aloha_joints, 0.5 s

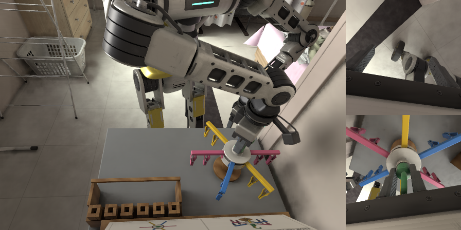R joints 102 15 -113 88 -77 71 45, 459 -35 945, 0 0 -100, 39 -92 0, 26. L joints 48 54 -118 108 -147 48 -81, 218 250 642, 0 0 -100, 26 -97 0, 110. Torso joints 435. Base. Camera 642 -372 1405, -57 34 -74, 43 90 7
[0.843, 0.939, -2.055, 1.877, -2.560, 0.841, -1.416, 1.00, 1.783, 0.263, -1.972, 1.530, -1.343, 1.241, 0.786, 0.24, 0.435, 0.000, 0.000, 0.000]

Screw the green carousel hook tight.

[0.843, 0.940, -2.055, 1.878, -2.561, 0.841, -1.415, 1.00, 1.779, 0.264, -1.971, 1.531, -1.348, 1.239, 0.761, 0.60, 0.435, 0.000, 0.000, 0.000]
